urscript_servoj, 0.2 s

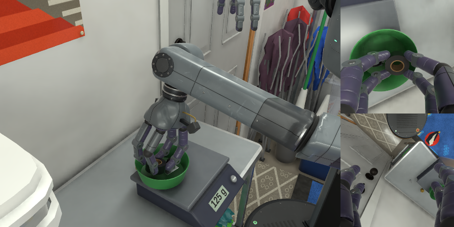R joints -5 138 28 119 -40 80 130, 428 -155 383, 0 0 -100, 0 100 0, 151, tips 22 -87 176, 22 87 176, -22 87 176, -22 -87 176. L joints 62 35 -56 86 -133 97 67, 720 153 117, 28 16 -95, 82 47 32, 27, tips 23 22 175, 22 -24 175, -22 -23 175, -22 23 175. Torso joints 755. Camera 780 714 636, -14 -82 -55, -99 17 0
servoj([-0.0946, 2.4112, 0.4848, 2.0819, -0.6981, 1.4003, 2.2652]) # right
rq_move(0) # right
set_thumb([0.022, -0.087, 0.176]) # right
set_index([0.022, 0.087, 0.176]) # right
set_middle([-0.022, 0.087, 0.176]) # right
set_ring([-0.022, -0.087, 0.176]) # right
servoj([1.0803, 0.6129, -0.9744, 1.5028, -2.3136, 1.6974, 1.1758]) # left
rq_move(209) # left
set_thumb([0.023, 0.022, 0.175]) # left
set_index([0.022, -0.024, 0.175]) # left
set_middle([-0.022, -0.023, 0.175]) # left
set_ring([-0.022, 0.023, 0.175]) # left
set_torso([0.755])

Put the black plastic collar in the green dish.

servoj([-0.0939, 2.4120, 0.4859, 2.0828, -0.6971, 1.4002, 2.2665]) # right
servoj([1.0646, 0.6179, -0.9810, 1.5038, -2.3212, 1.6763, 1.1796]) # left
rq_move(234) # left
set_thumb([0.022, 0.013, 0.172]) # left
set_index([0.023, -0.011, 0.171]) # left
set_middle([-0.021, -0.010, 0.171]) # left
set_ring([-0.021, 0.010, 0.171]) # left
